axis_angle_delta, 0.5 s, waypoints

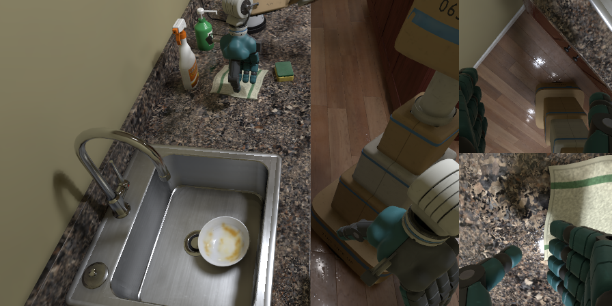R 460 -497 964, 9 6 -99, -79 -60 -11, 39, tips 0 -34 180, 43 31 184, 14 31 184, -14 31 184, -43 31 184. L 652 242 1037, 0 0 -100, 0 -100 0, 156, tips 0 97 180, 43 -93 183, 14 -93 183, -14 -93 183, -43 -93 183. Camera 974 258 1650, -32 -56 -77, -81 58 -8

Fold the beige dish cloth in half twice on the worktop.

right position: -7.1 -7.9 -1.0; rotation: -0.50 0.86 -0.10 3.9; gripper: 3.7; thumb: 0.0 0.0 0.1; index: 0.0 -0.1 0.0; middle: 0.0 -0.1 0.0; ring: 0.0 -0.1 0.0; little: 0.0 -0.1 0.0
left position: 0.0 0.0 0.0; rotation: -0.19 -0.97 0.14 0.1
